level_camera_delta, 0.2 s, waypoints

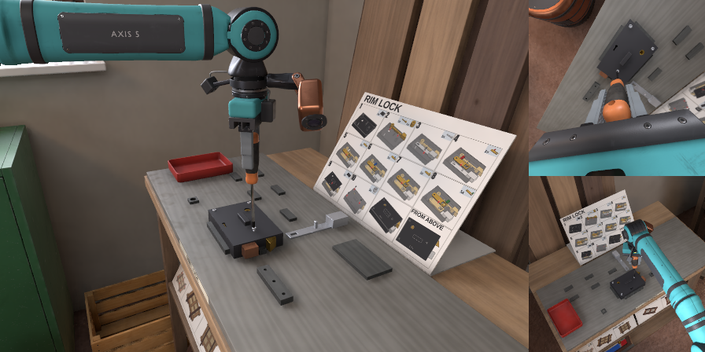R -26 266 679, 0 100 -1, 22 1 97, 33. Camera 478, 0 41 91, 100 0 0

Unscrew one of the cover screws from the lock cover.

R499504499501452500490
